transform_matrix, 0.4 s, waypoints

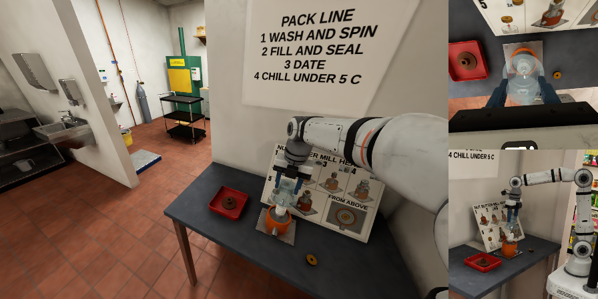R 454 177 222, 0 0 -100, 0 -100 0, 54. Base. Camera 3 192 609, 76 40 -51, 47 -89 0
matrix: 1.000 0.000 0.004 0.454 0.000 -1.000 0.001 0.177 0.004 -0.001 -1.000 0.222; gripper: 0.054
base: 0.000 0.000 0.000

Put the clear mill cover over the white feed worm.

matrix: 1.000 0.000 0.004 0.455 0.000 -1.000 0.001 0.177 0.004 -0.001 -1.000 0.176; gripper: 0.048
